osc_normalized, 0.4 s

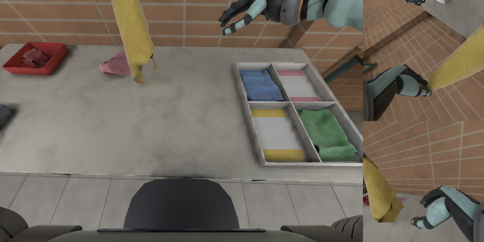R 540 -109 292, 0 82 -57, 100 0 0, 35, tips 13 15 105, 18 63 106, 3 63 105. L 609 139 458, 84 48 -26, -50 87 0, 0, tips 12 -33 106, 18 -43 106, 3 -36 104. Base. Head 0 49. Camera 192 -1 450, 46 0 -89, 0 -100 0

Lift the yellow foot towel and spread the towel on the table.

[0.000, 0.000, 0.000, 0.000, 0.000, 0.000, 0.12, 0.000, 0.000, 0.000, 0.000, 0.000, 0.000, 0.000, 0.000, 0.000, 0.000, 0.000, 0.000, 0.000, 0.000, 0.000, 1.00, 0.000, 0.000, 0.000, 0.000, 0.000, 0.000, 0.000, 0.000, 0.000, 0.000, 0.000, 0.000, 0.000, 0.000]
